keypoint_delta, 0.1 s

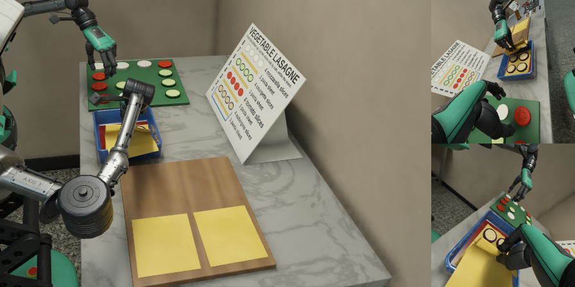R -203 687 1043, -4 99 13, -30 -13 95, 0, tips 14 36 125, 25 45 124, 6 48 126, -10 43 56, -22 42 50. L -333 648 1307, 1 100 -1, -79 1 61, 61, tips 15 -8 124, 24 -85 125, 6 -85 125, -10 -40 66, -21 -40 59. Base. Camera 771, 4 57 82, 100 -6 0

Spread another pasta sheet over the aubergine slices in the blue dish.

R497511507497498518497495518t505533485i494491495m498485491r500500500l501500501 L500500500496500503503500497t500501500i500500500m500500500r500500500l499500499 B500500500
